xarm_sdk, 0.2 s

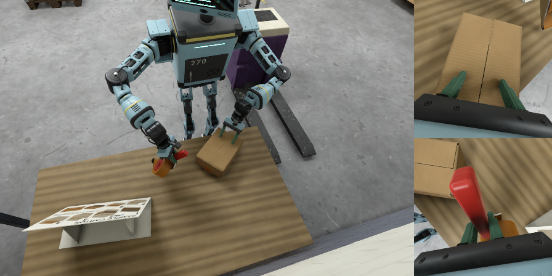R 598 -315 187, 27 29 -92, 86 -51 9, 22. L 519 3 120, 37 -47 -80, -78 -62 0, 72. Base. Camera 1065 -351 1115, -49 21 -84, 30 95 5
right.set_servo_cartesian([597.6, -315.0, 186.9, 174.6, -22.4, 61.4])
right.set_gripper_position(169)
left.set_servo_cartesian([518.6, 3.0, 119.7, 179.9, -36.8, -51.7])
left.set_gripper_position(557)
base.move(0.0, 0.0, 0.0)

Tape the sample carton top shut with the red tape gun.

right.set_servo_cartesian([620.5, -296.5, 209.2, 175.9, -30.5, 56.8])
right.set_gripper_position(0)
left.set_servo_cartesian([518.7, 2.8, 110.8, 179.7, -36.2, -51.6])
left.set_gripper_position(556)
base.move(0.1, 0.1, 0.0)
